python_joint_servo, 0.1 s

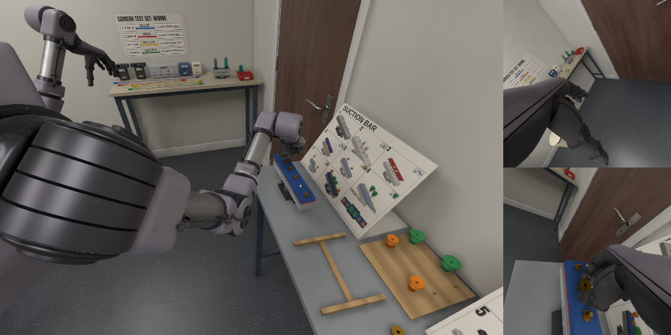R joints 35 2 76 2 -75 0, 664 -283 104, -1 1 -100, 100 0 -1, 17, tips 13 31 124, 22 64 125, 5 61 123, -11 40 60, -27 37 55. L joints 48 28 98 29 -108 4, 592 425 346, 0 0 -100, -100 0 0, 96, tips 15 12 123, 26 -105 124, 5 -106 125, -16 -106 122, -40 -102 103. Torso joints 516. Base. Camera -51 -409 623, 74 27 -62, 35 -94 1
right.servo_j([0.617, 0.032, 1.331, 0.039, -1.307, -0.002])
right.gripper.move(0.017)
right.move_thumb(0.013, 0.031, 0.124)
right.move_index(0.022, 0.064, 0.125)
right.move_middle(0.005, 0.061, 0.123)
right.move_ring(-0.011, 0.040, 0.060)
right.move_little(-0.027, 0.037, 0.055)
left.servo_j([0.845, 0.487, 1.711, 0.505, -1.894, 0.069])
left.gripper.move(0.096)
left.move_thumb(0.015, 0.012, 0.123)
left.move_index(0.026, -0.105, 0.124)
left.move_middle(0.005, -0.106, 0.125)
left.move_ring(-0.016, -0.106, 0.122)
left.move_little(-0.040, -0.102, 0.103)
torso.move(0.516)
base.move(0.000, 0.000, 0.000)

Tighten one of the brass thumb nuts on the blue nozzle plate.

right.servo_j([0.639, -0.073, 1.227, -0.373, -1.301, 0.511])
right.gripper.move(0.002)
right.move_thumb(0.019, 0.049, 0.118)
right.move_index(0.021, 0.055, 0.122)
right.move_middle(0.005, 0.057, 0.122)
right.move_ring(-0.011, 0.042, 0.057)
right.move_little(-0.027, 0.038, 0.053)
left.servo_j([0.847, 0.485, 1.709, 0.503, -1.893, 0.068])
